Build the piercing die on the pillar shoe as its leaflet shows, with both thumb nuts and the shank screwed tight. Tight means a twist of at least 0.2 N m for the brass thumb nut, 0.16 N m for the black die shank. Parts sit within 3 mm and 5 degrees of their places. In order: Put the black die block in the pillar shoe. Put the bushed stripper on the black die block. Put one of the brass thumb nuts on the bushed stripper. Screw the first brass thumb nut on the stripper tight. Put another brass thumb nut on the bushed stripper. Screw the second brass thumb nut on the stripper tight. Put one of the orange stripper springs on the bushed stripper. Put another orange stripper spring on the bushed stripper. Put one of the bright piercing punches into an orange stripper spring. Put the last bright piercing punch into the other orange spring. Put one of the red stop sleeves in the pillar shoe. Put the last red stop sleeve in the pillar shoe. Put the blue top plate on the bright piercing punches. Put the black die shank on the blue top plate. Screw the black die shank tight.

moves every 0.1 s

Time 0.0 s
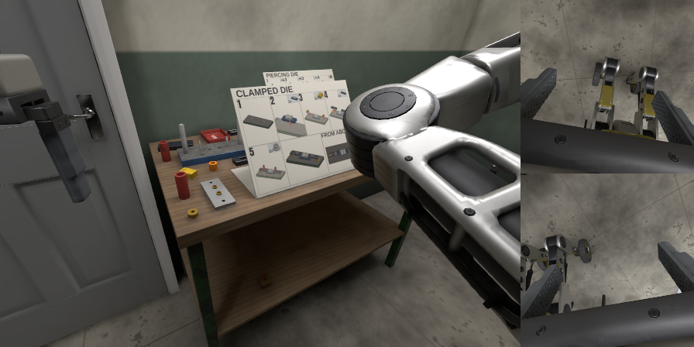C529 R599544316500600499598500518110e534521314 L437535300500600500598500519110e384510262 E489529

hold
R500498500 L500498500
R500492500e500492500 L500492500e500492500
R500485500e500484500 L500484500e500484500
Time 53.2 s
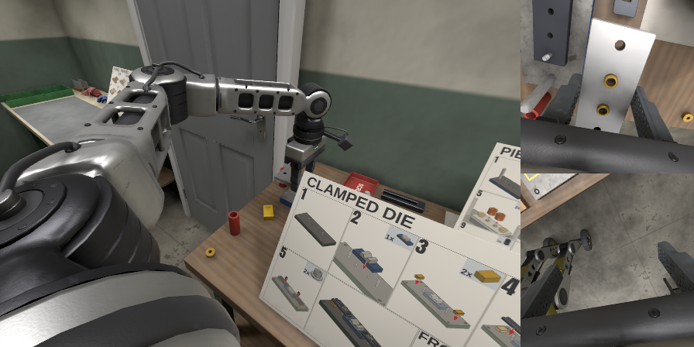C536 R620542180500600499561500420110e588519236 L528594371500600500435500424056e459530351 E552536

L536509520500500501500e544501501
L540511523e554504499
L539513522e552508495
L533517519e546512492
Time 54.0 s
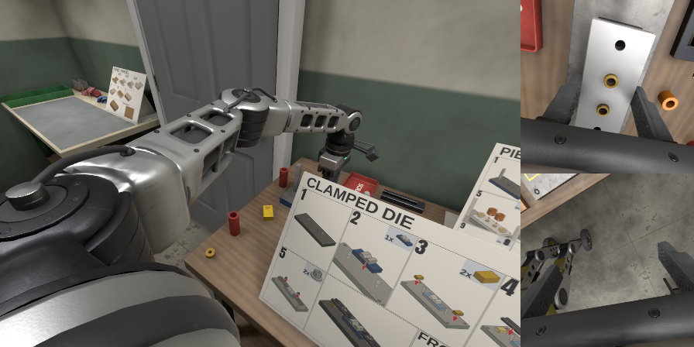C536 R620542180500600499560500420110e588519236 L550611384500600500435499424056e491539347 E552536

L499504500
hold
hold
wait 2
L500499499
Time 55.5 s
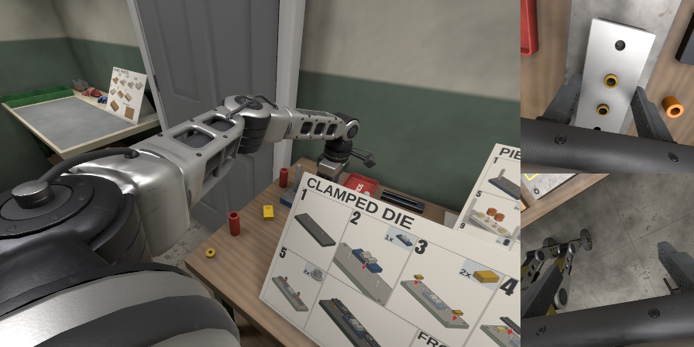C536 R620542180500600499561500420110e588519237 L550614384500600500435500424056e491541347 E552536

L498500498
L498500497
hold
L499498499
L498497499
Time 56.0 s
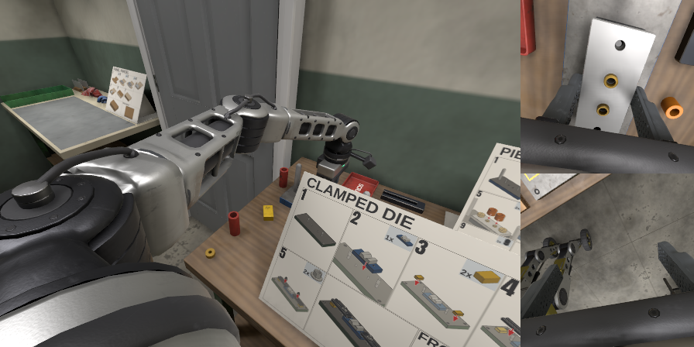C536 R620542180500600499561500420110e588519236 L550615383500600500436500423056e490541347 E552536

L497497498
L497498498
hold
L498499498
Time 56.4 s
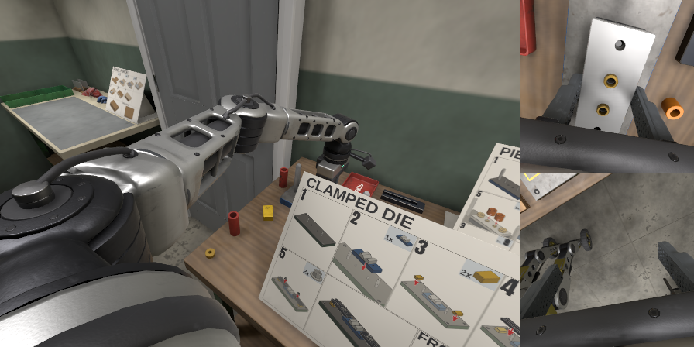C536 R620542180500600499561500420110e588519236 L550615383500600501436501423056e489541347 E552536

hold
hold
hold
L498501498
L498504499
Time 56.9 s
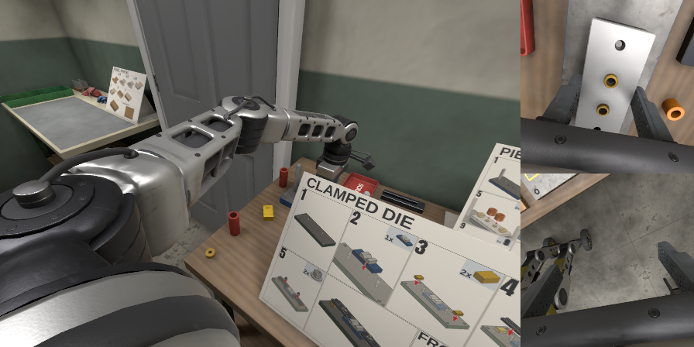C536 R620542180500600499561500420110e588519236 L550616383500600501436501423056e490542347 E552536

L498506498
L498506498
L498506498
L498505498
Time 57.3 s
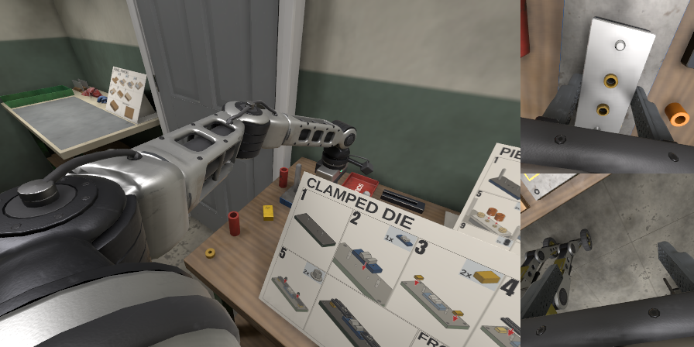C536 R620542180500600499561500420110e588519236 L550620383500600500436500423056e490544346 E552536

hold
L498500497
hold
hold
L500497499500500500500
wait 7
L500497499500500500514
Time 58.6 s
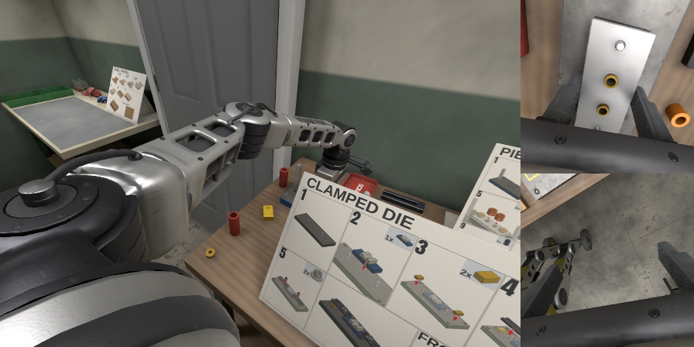C536 R620542180500600499561500420110e588519236 L550620383500600500436500423056e491544346 E552536

L500500499
L499502498
L498504499500501501500
hold
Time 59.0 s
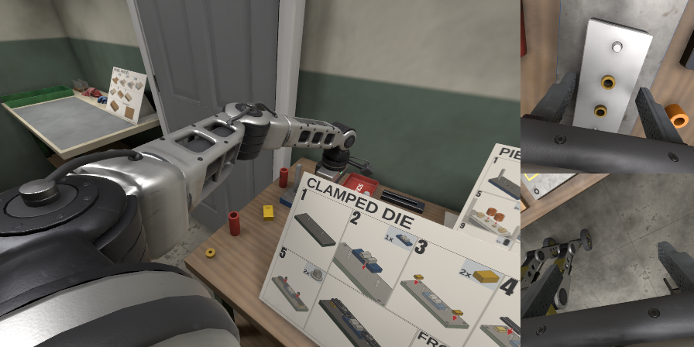C536 R620542180500600499561500420110e588519237 L550620383500600500435500424070e491544346 E552536

L500500500
hold
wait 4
L500501501
hold
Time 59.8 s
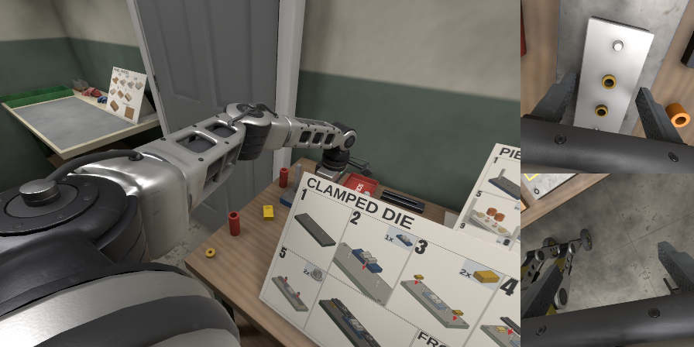C536 R620542180500600499561500420110e588519237 L549621383499600500435500424070e491544346 E552536

L500500500
hold
hold
L500497500
L500491500
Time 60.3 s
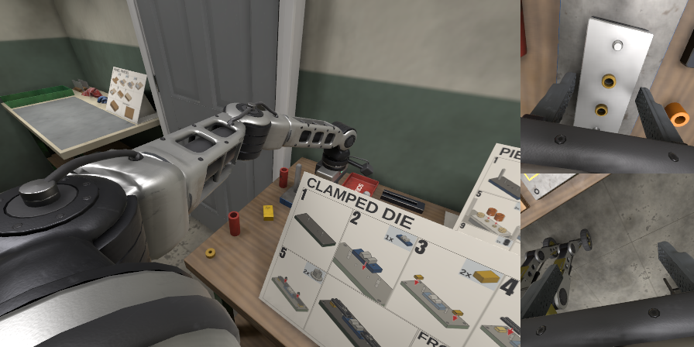C536 R620542180500600499561500420110e588519237 L549620383499600500435500424070e491544346 E552536

L494483497
L484477493
L472475489
L461477484
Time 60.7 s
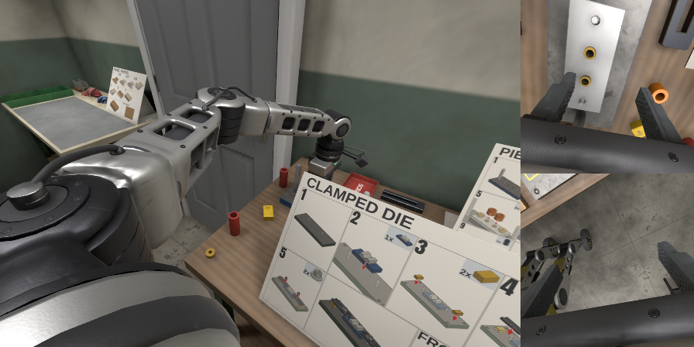C536 R620542180500600499561500420110e588519237 L541610380500600501435500424070e480539350 E552536

L456480480e444485506
L455484478499500500476e446488501
L455488477e449493496
L454492478e449498492
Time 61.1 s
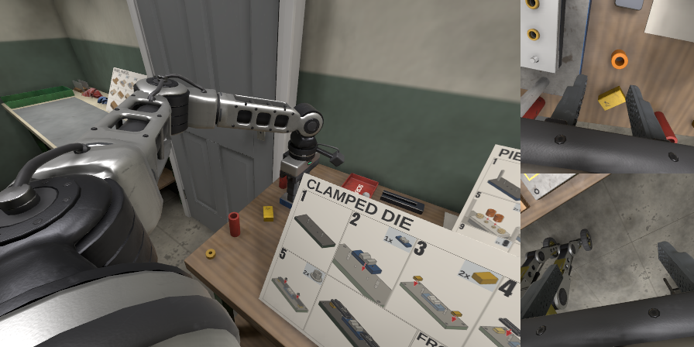C536 R620543180500600499561500420110e588519237 L522604370500600501435501424046e457534351 E552536

L453496478e449500488
L452497478
L452499478
L452502479
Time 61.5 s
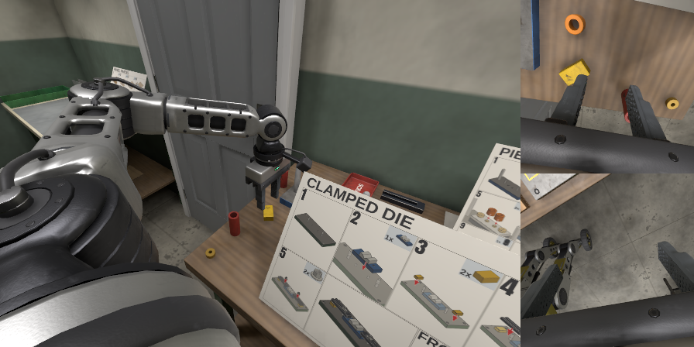C536 R620542180500600499561500420110e588519237 L501603361500600500435501424046e435534345 E552536

L452506480
L451509479
L451512479
L452515480e461505462
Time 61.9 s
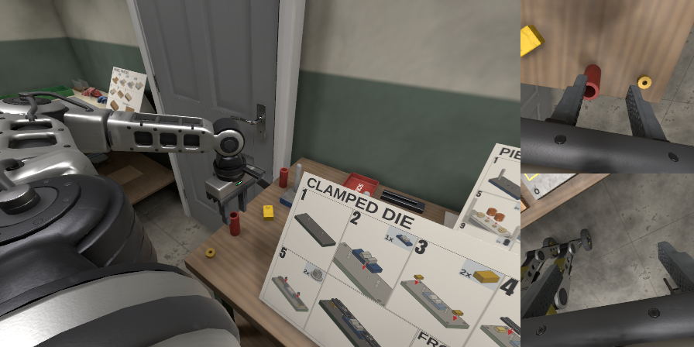C536 R620542180500600499561500420110e588519237 L480607353500600500435500424046e415536332 E552536

L456517482e468505464
L463516483e473504466
L472513486e481500474
L482509490
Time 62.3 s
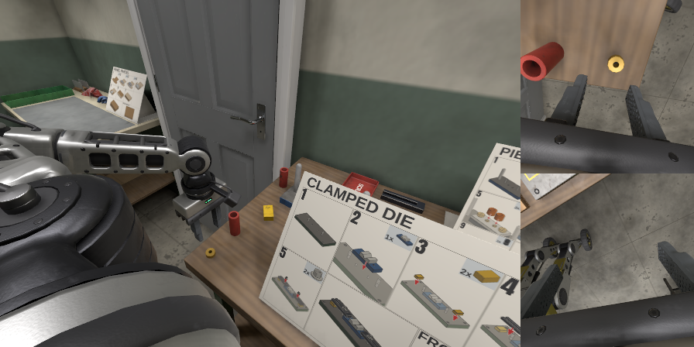C536 R620542180500600499561500420110e588519237 L466613346500600500435500424046e403538318 E552536

L491505495
L497502498
hold
L500500500
L500500500500500500493
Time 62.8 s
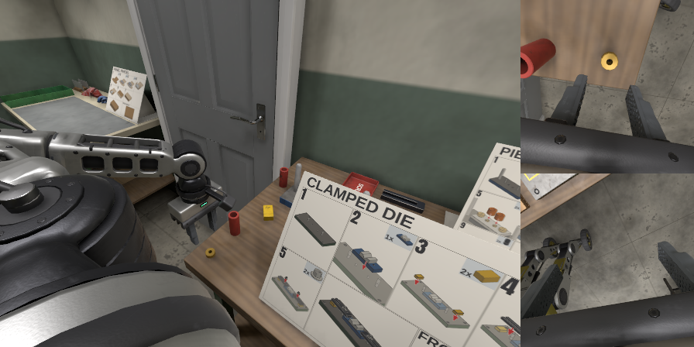C536 R620542180500600499561500420110e588519237 L464614345500600500435500424046e402537316 E552536

L501502500
L502507499
L503515497
L504524495
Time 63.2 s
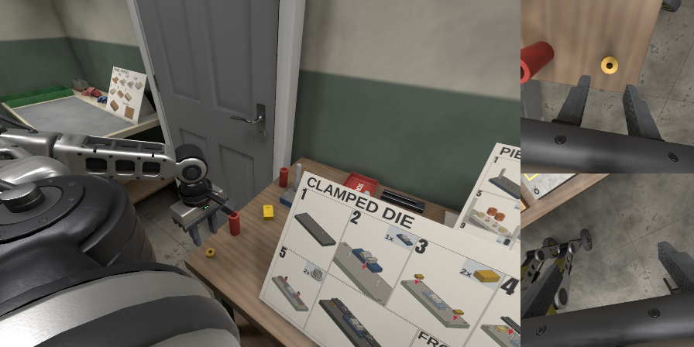C536 R620542180500600499561500420110e588519237 L465617345500600500435500424039e403537318 E552536

L504528494
L502528495
L501523498
L500516500
